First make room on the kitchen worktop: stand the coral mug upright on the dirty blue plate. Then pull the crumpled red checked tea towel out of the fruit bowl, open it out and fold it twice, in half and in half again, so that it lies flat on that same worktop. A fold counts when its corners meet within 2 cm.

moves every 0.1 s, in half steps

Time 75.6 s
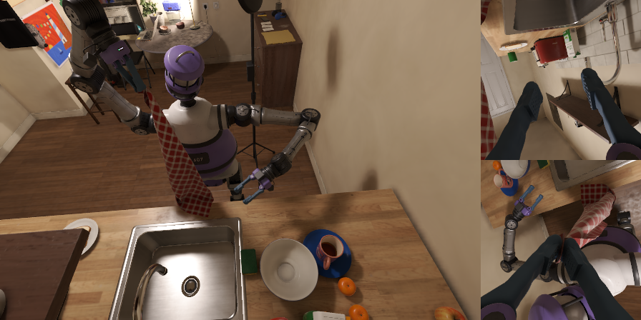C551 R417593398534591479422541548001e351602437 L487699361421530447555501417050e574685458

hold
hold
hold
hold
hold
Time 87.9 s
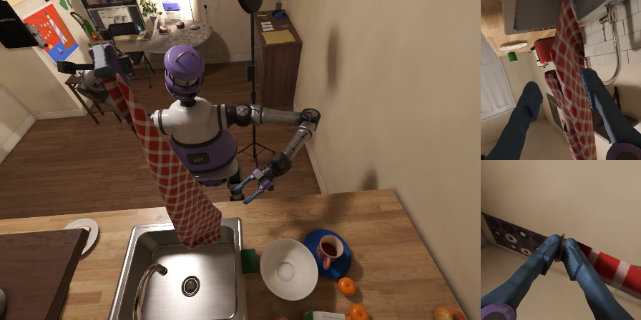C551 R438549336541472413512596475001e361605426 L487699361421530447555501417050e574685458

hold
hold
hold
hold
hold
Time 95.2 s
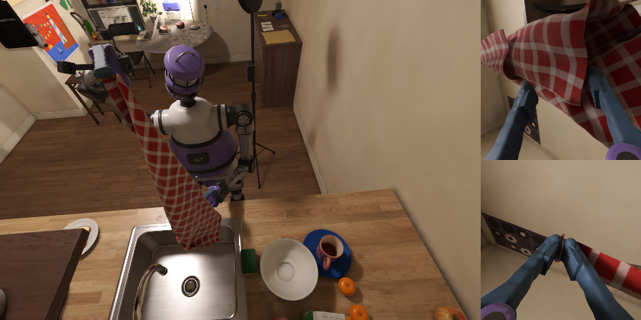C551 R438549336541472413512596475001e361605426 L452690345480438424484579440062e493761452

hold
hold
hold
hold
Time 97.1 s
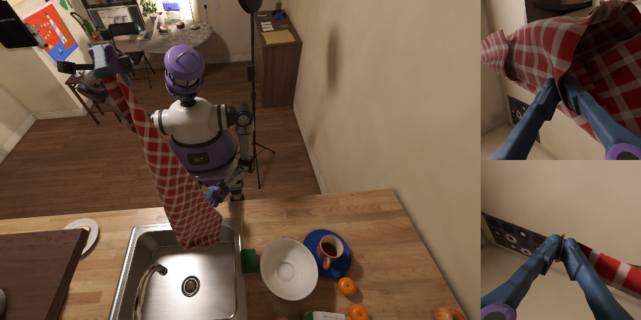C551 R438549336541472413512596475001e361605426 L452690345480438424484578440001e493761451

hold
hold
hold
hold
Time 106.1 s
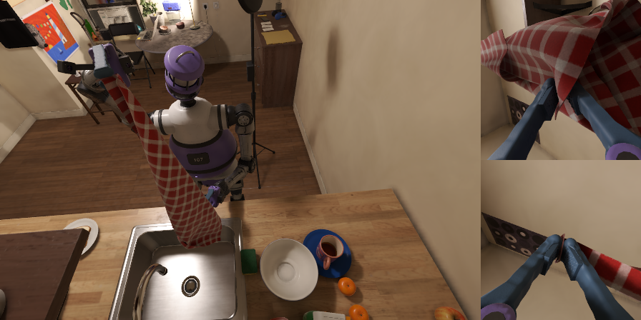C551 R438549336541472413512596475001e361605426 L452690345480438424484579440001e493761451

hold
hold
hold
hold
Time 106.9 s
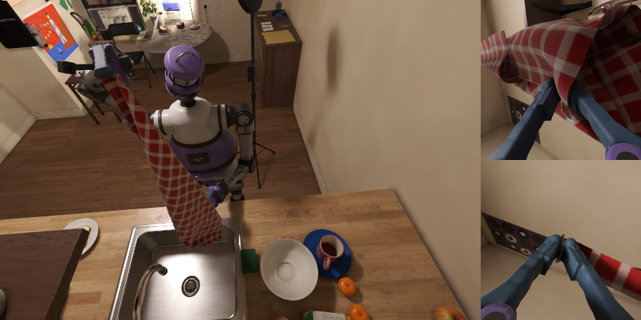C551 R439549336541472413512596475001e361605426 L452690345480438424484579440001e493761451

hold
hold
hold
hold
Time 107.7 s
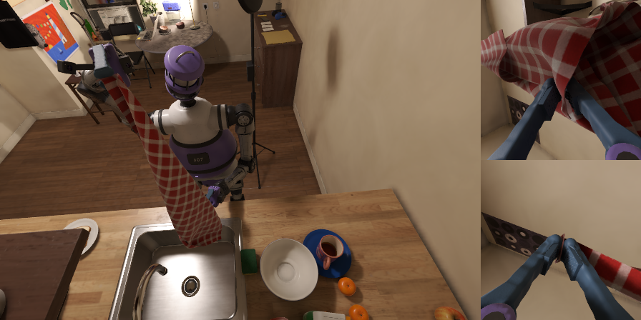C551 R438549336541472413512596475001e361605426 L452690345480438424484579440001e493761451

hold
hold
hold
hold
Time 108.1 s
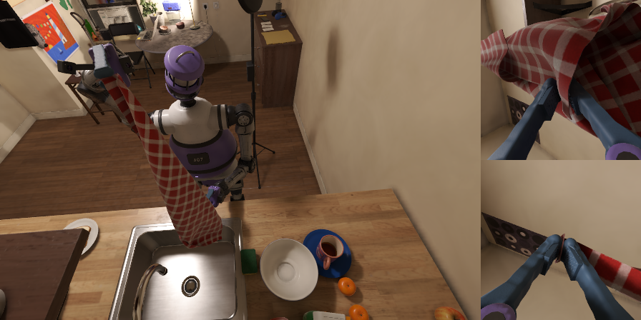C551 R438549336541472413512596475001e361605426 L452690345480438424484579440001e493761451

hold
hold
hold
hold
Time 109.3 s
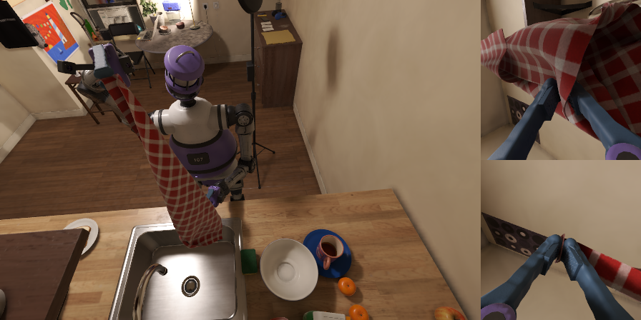C551 R438549336541472413512596475001e361605426 L452690345480438424484579440001e493761451

hold
hold
hold
hold
hold
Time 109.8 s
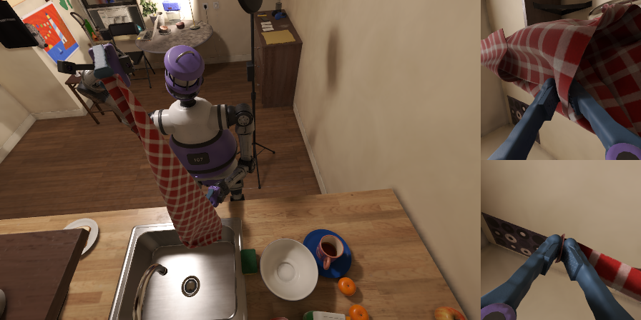C551 R438549336541472413512596475001e361605426 L452690345480438424484579440001e493761451

hold
hold
hold
hold
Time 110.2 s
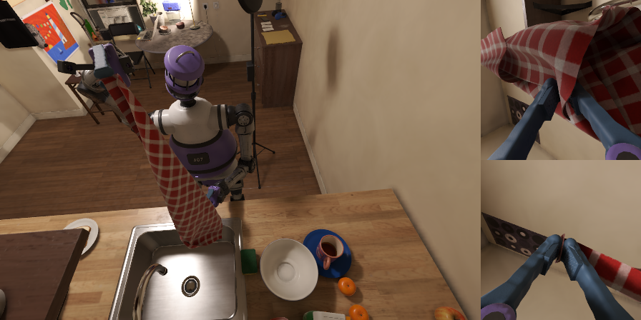C551 R439549336541472413512596475001e361605426 L452690345480438424484579440001e493761451

hold
hold
hold
hold
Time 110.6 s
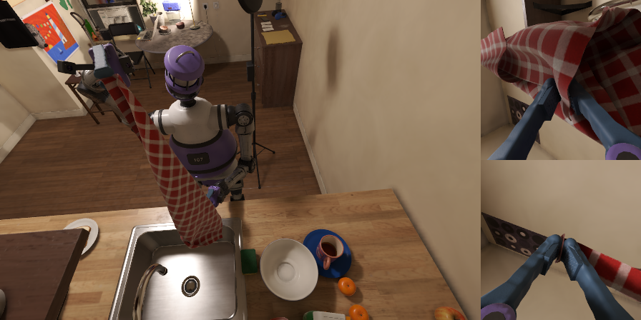C551 R438549336541472413512596475001e361605426 L452690345480438424484579440001e493761451

hold
hold
hold
hold
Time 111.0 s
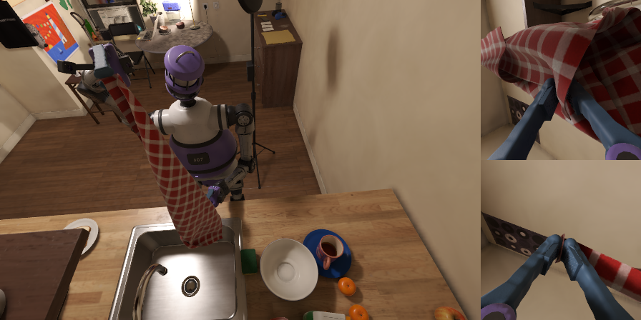C551 R438549336541472413512596475001e361605426 L452690345480438424484579440001e493761451

hold
hold
hold
hold
hold
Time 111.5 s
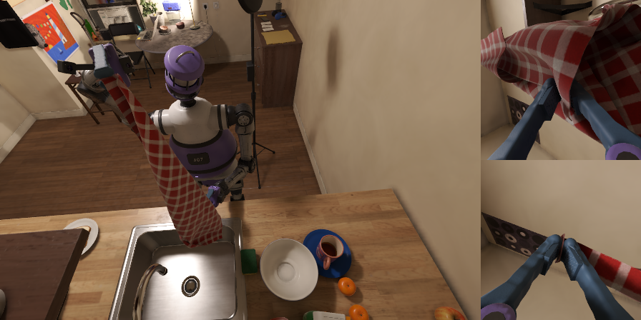C551 R439549336541472413512596475001e361605426 L452690345480438424484579440001e493761451

hold
hold
hold
hold
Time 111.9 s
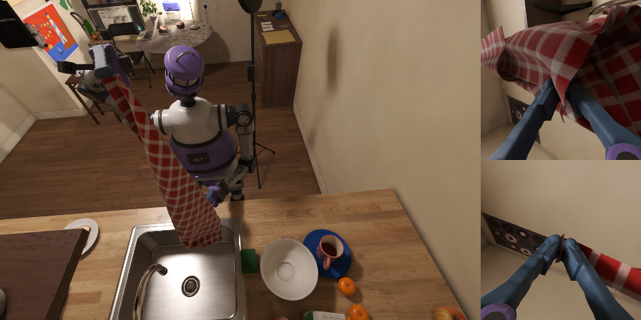C551 R439549336541472413512596475001e361605426 L452690345480438424484579440001e493761451

hold
hold
hold
hold
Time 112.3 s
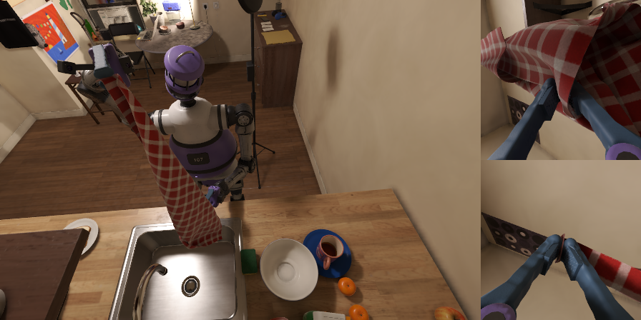C551 R438549336541472413512596475001e361605426 L452690345480438424484579440001e493761451

hold
hold
hold
hold
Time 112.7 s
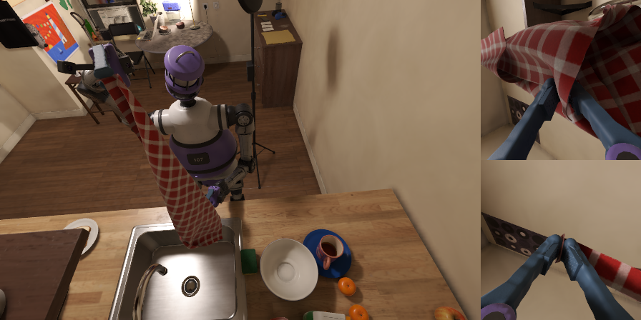C551 R438549336541472413512596475001e361605426 L452690345480438424484579440001e493761451

hold
hold
hold
hold
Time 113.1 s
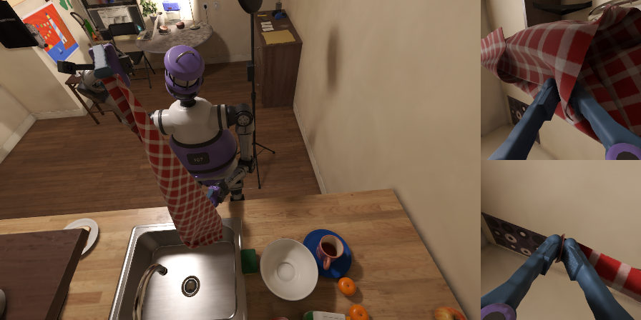C551 R438549336541472413512596475001e361605426 L452690345480438424484579440001e493761451

hold
hold
hold
hold
hold
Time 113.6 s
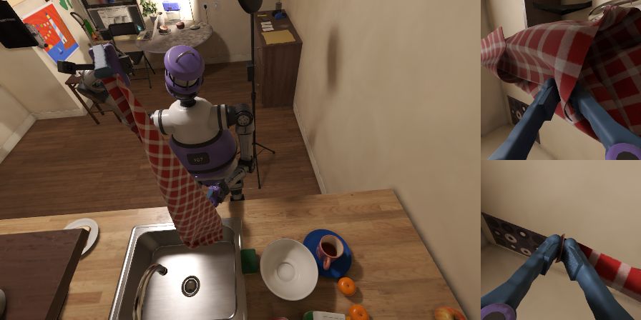C551 R438549336541472413512596475001e361605426 L452690345480438424484579440001e493761451

hold
hold
hold
hold
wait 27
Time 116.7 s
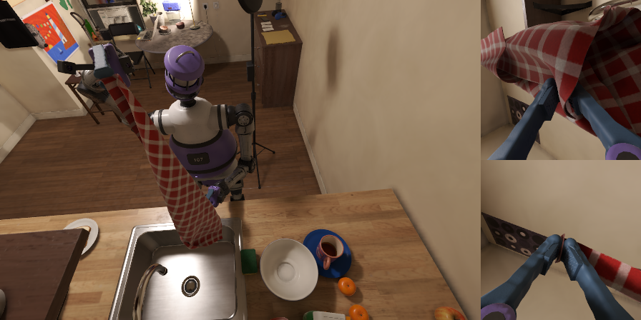C551 R438549336541472413512596475001e361605426 L452690345480438424484579440001e493761451

Le507498499
Le523496492
Le539494483
Le552492478
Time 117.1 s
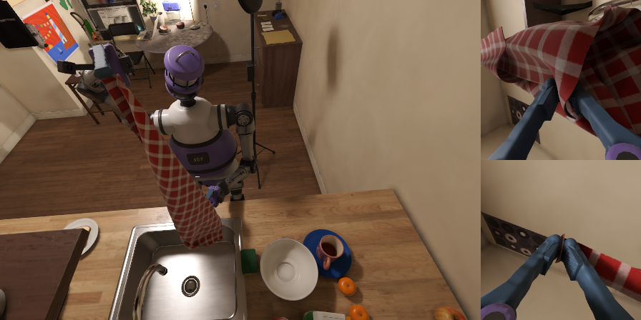C551 R438549336541472413512596475001e361605426 L452690345480438424484579440001e498760449

Le559486472
Le565480468
Le570472461
Le571466457
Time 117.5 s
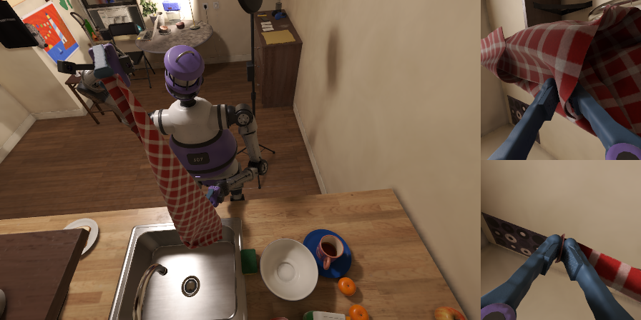C551 R439549336541472413512596475001e361605426 L452690345480438424484579440001e512756442

L500500500e568460454
Le564454453
Le558450452
Le554446453
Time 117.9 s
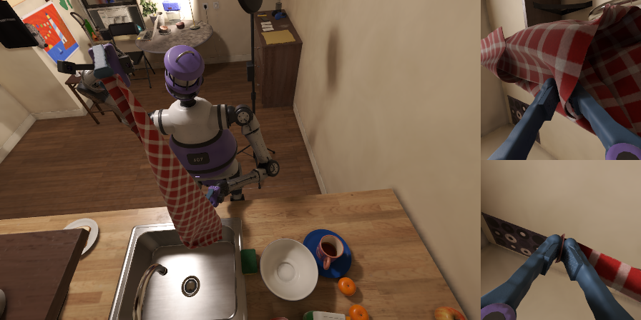C551 R438549336541472413512596475001e361605426 L452690345480438424484579440001e526746432

Le547442454
Le540440454
Le536438454
Le529438455
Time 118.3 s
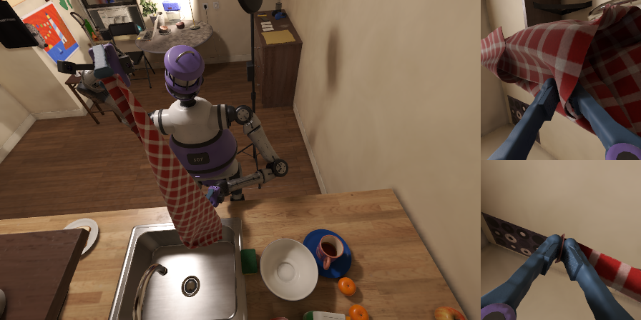C551 R438549336541472413512596475001e361605426 L452690345480438424484578440001e535733422

Le523436458
Le519434458
L494500504501502498500e512440464
L478496513502510494500e505470483
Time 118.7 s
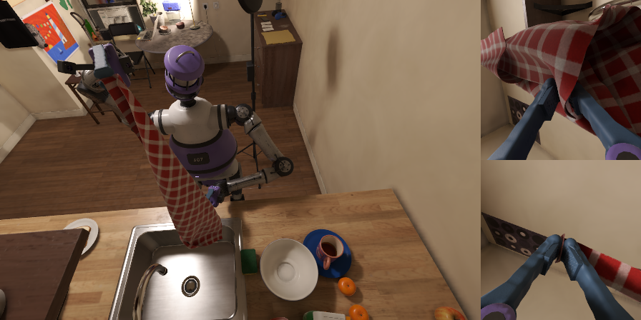C551 R439549336541472413512596475001e361605426 L452690345480438424484579440001e539719413

L458490524504516491500e502490494
L441486534505524487500e499486491
L428484540507528483500
L426482544506528479500
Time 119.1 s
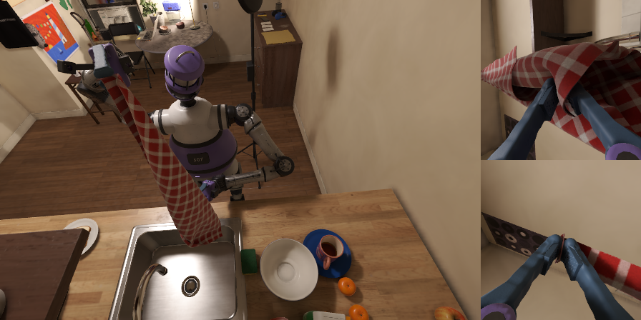C551 R438549336541472413512596475001e361605426 L440687352462444426482583446001e539716411

L430480545505526476500
L439478544505522472500e504454478
L445476545505518467500
L450476544503516465500
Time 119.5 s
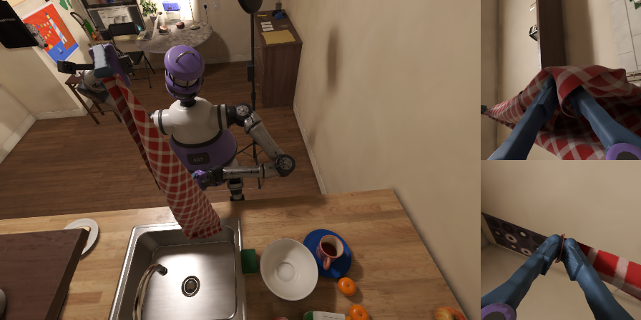C551 R438549336541472413512596475001e361605426 L426682362440457432492587452001e539707406

L455478542502514464500e500414472
L464482537502512468500e500406474
L471486529502510473500e494424483
L483492517
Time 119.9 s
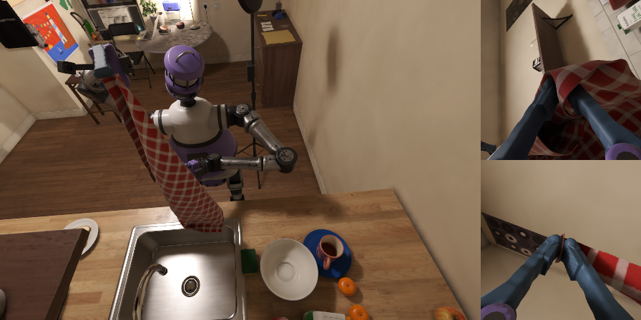C551 R438549336541472413512596475001e361605426 L418678370426474438508588453001e538690401

L496498505
hold
hold
hold
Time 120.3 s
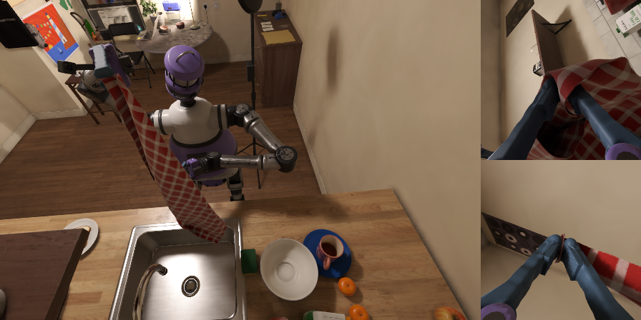C551 R439549336541472413512596475001e361605426 L417678371425475438509588454001e538689400

hold
hold
hold
hold
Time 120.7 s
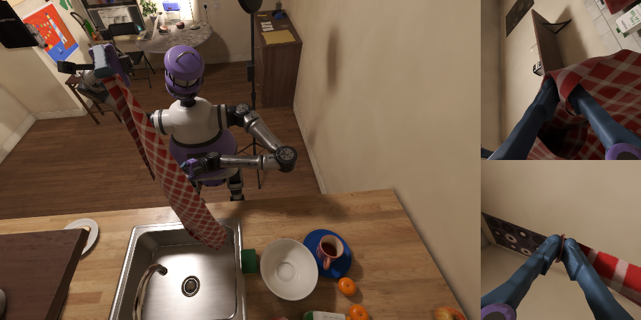C551 R439549336541472413512596475001e361605426 L417678371425475438509588454001e538689401

hold
hold
hold
hold
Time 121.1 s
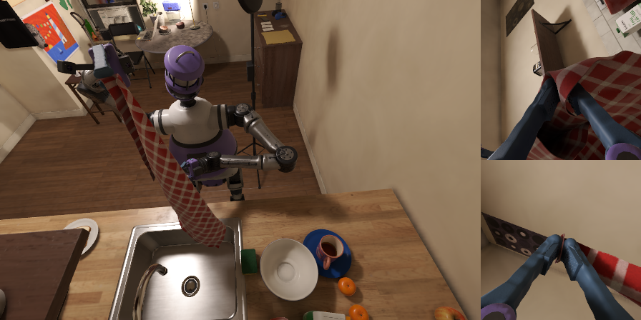C551 R438549336541472413512596475001e361605426 L417678371425475438509588454001e538689401

hold
hold
hold
hold
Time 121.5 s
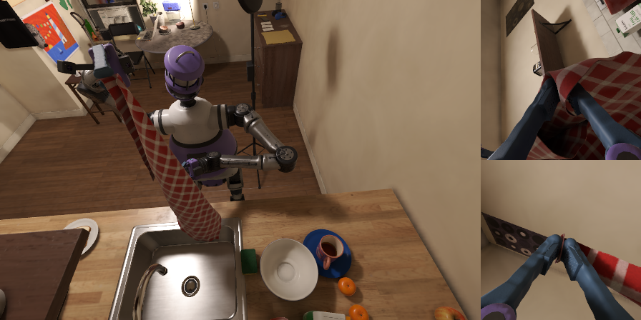C551 R438549336541472413512596475001e361605426 L417678371425475438509588454001e538689400

hold
hold
hold
hold
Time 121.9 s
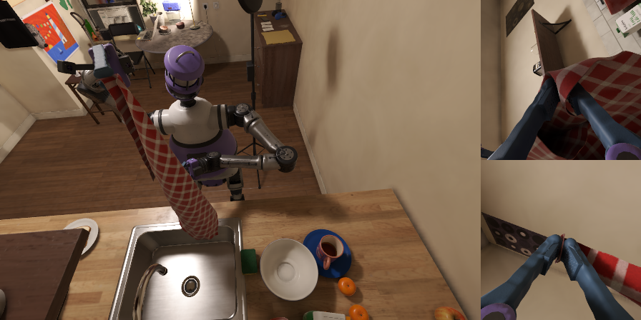C551 R438549336541472413512596475001e361605426 L417678371425475438509588454001e538689400

hold
hold
hold
hold
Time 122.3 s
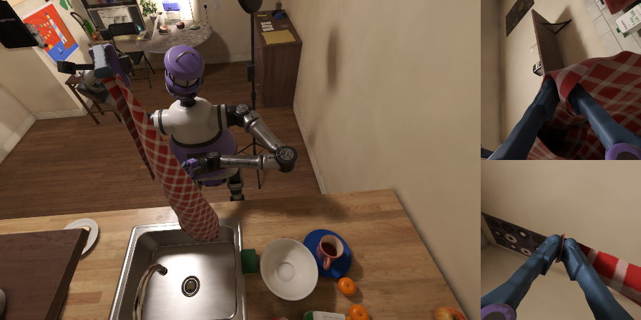C551 R438549336541472413512596475001e361605426 L417678371425475438509588454001e538689400

hold
hold
hold
hold
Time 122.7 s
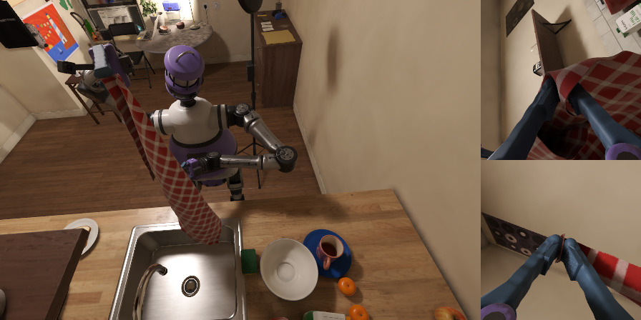C551 R438549336541472413512596475001e361605426 L417678371425475438509588454001e538689400

hold
hold
hold
hold
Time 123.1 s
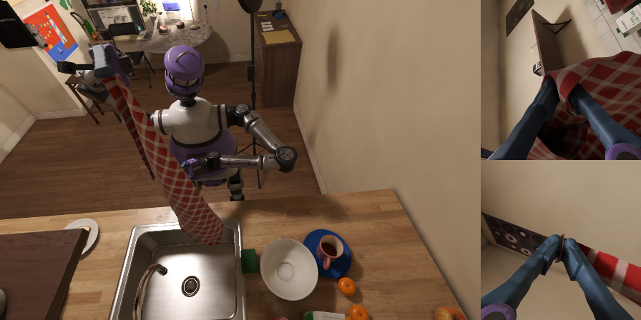C551 R438549336541472413512596475001e361605426 L417678371425475438509588454001e538689401

hold
hold
hold
hold
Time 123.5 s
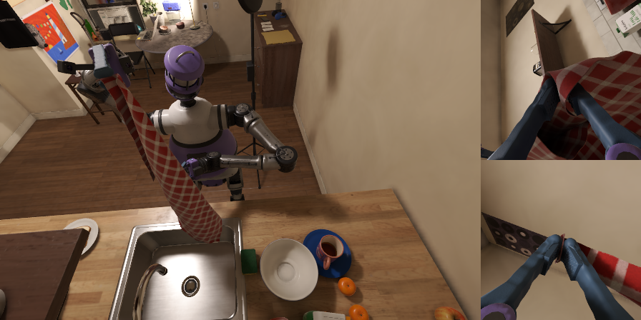C551 R438549336541472413512596475001e361605426 L417678371425475438509588454001e538689401

hold
hold
hold
hold
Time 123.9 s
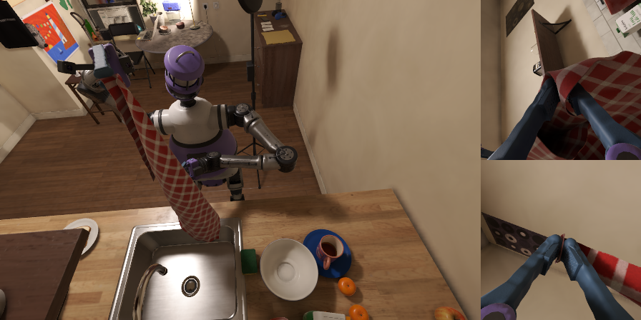C551 R438549336541472413512596475001e361605426 L417678371425475438509588454001e538689401

hold
hold
hold
hold
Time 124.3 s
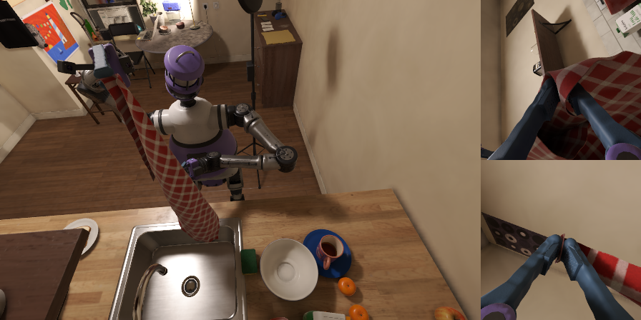C551 R438549336541472413512596475001e361605426 L417678371425475438509588454001e538689401

hold
hold
hold
hold
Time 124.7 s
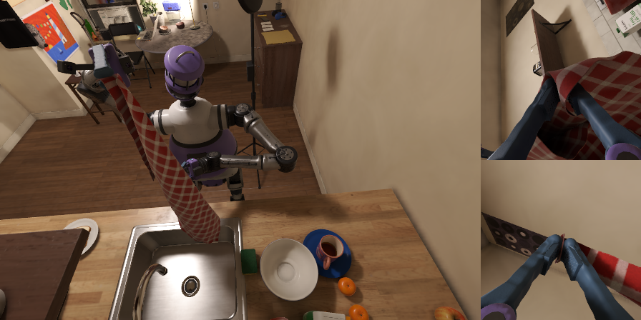C551 R438549336541472413512596475001e361605426 L417678371425475438509588454001e538689400

hold
hold
R479508498502500501500e474504494 L516486502492502488500
R454516497504502501500e444508488 L535470505486502477500
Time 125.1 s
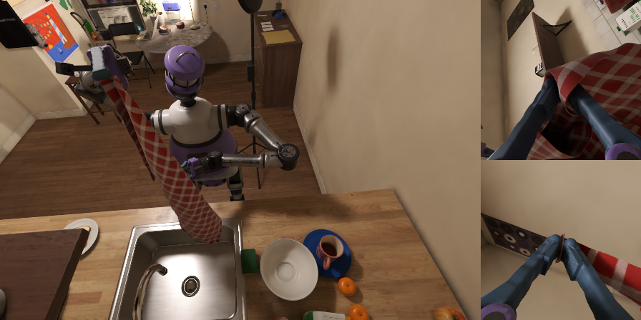C551 R436550336541474413511596476001e359605426 L420676371423477440514585450001e540686402

R429522495504502501500e422518479 L545458507480502470500
R415526496504502501500e410530472 L548454509477502467500
R410530494506502502500e409540470 L553454508475502466500e559402573
R412530495506502502500e416536484 L553454508475504466500e550398585
